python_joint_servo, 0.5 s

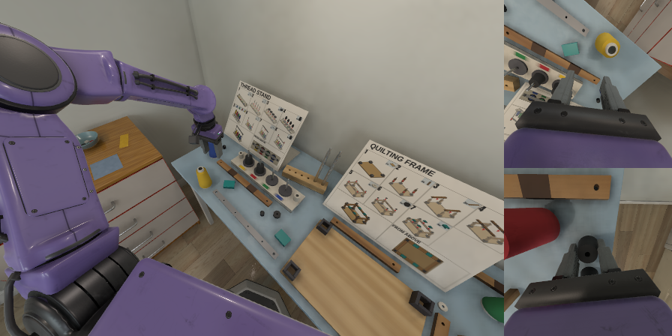R joints 153 111 45 42 44 96 -74, 234 -834 828, 17 -4 -98, -26 -96 0, 36. L joints 149 25 8 97 -13 -66 24, 520 320 982, 0 0 -100, 9 100 0, 50. Torso joints 731. Base. Camera 123 24 1442, 61 21 -76, 32 -95 0
right.servo_j([2.673, 1.930, 0.781, 0.738, 0.772, 1.671, -1.288])
right.gripper.move(0.036)
left.servo_j([2.598, 0.436, 0.131, 1.697, -0.228, -1.144, 0.426])
left.gripper.move(0.050)
torso.move(0.731)
base.move(0.000, 0.000, 0.000)

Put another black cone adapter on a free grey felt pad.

right.servo_j([2.332, 2.118, 1.156, 1.295, 0.627, 1.891, -1.139])
right.gripper.move(0.000)
left.servo_j([2.596, 0.435, 0.132, 1.695, -0.227, -1.145, 0.426])
